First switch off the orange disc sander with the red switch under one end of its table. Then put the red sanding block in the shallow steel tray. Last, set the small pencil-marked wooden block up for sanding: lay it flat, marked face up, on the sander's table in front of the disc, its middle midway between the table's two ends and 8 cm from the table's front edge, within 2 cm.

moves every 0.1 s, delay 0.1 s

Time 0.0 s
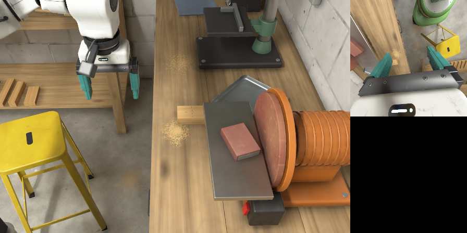C548 R465630383500600500400500498094e452587467

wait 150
R506509495501499494460
R513519491502498488460
R517526487502497484460
R520529485502497482500
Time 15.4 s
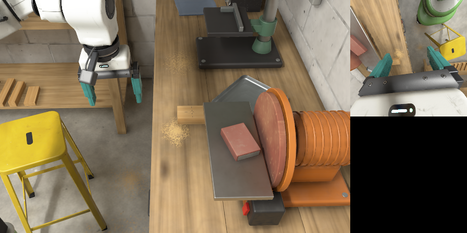C548 R468636381511599502401511496089e454587464

R523531482503497481460
R524533481503497481460
R526535480502497481460
R527537478502497481460e516521468
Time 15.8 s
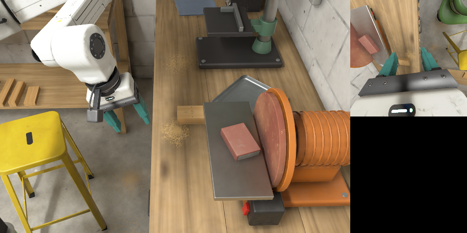C548 R478649373537593507407537492053e459591453

R528538476502497481460
R529539475502498481461
R529538476503497480500
R529537476503497480500
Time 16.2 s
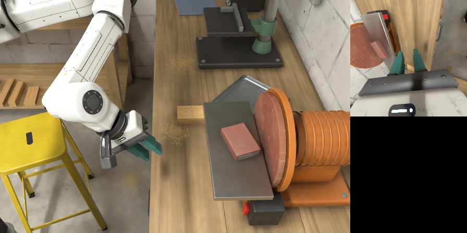C548 R490666363560579512421561491017e465601437

R528535477502497481500
R528533479502497481500
R527532479503497481500
R527531479503498481500
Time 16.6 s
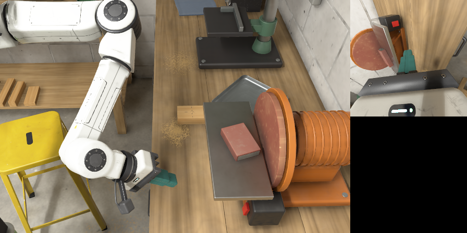C548 R502680354578560518441580490000e466614419

R527530481502498481500
R529529484502497482500
R534526491502498487500
R540523499501499492500
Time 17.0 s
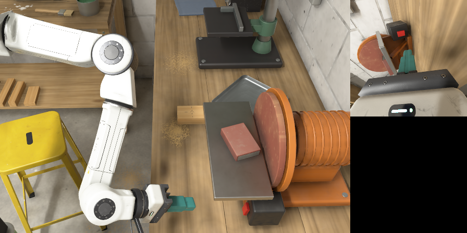C548 R514693346590537524464593491000e463628404

R543520506
R540518508
R533513508
R525509506
